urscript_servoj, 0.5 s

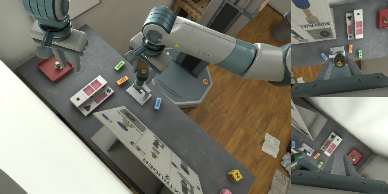R joints 71 30 -73 60 72 -87 4, 755 -301 978, 0 0 -100, 41 -91 0, 34. L joints 69 0 -86 74 69 -87 70, 600 -107 943, 0 0 -100, -6 -100 0, 55. Torso joints 869. Camera 919 11 1543, -39 -8 -92, -59 78 18
servoj([1.2348, 0.5270, -1.2786, 1.0459, 1.2600, -1.5227, 0.0645]) # right
rq_move(188) # right
servoj([1.2010, 0.0016, -1.5053, 1.2871, 1.1960, -1.5270, 1.2249]) # left
rq_move(145) # left
set_torso([0.869])

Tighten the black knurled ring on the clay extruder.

servoj([1.1925, 0.0032, -1.4959, 1.2924, 1.1822, -1.5329, 1.3128]) # left
